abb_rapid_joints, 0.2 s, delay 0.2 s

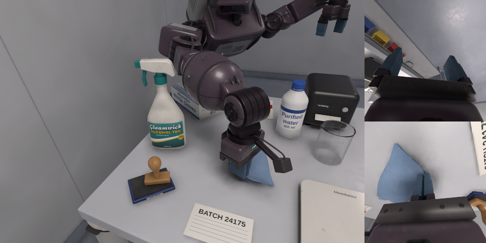R joints 135 59 -93 35 -75 85 -17, 961 -395 33, 0 0 -100, 37 -93 0, 2. L joints 82 119 -11 133 -58 92 -126, 552 315 195, 0 0 -100, 0 100 0, 94. Torso joints 21. Camera 1266 -631 422, -80 26 -55, 35 93 -7
T_ROB_R: MoveAbsJ [134.5,59.5,-92.9,34.8,-75.5,85.2,-17.5], vmax, fine, tool0;
T_ROB_R: g_MoveTo 2.0;
T_ROB_L: MoveAbsJ [82.4,119.2,-10.6,132.7,-57.9,92.2,-126.1], vmax, fine, tool0;
T_ROB_L: g_MoveTo 94.0;
Set_torso [21.1];

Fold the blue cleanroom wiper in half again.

T_ROB_R: MoveAbsJ [136.4,65.1,-92.5,51.7,-77.1,84.4,-19.9], vmax, fine, tool0;
T_ROB_R: g_MoveTo 3.6;
T_ROB_L: MoveAbsJ [82.3,119.1,-10.6,132.7,-58.0,92.2,-126.1], vmax, fine, tool0;
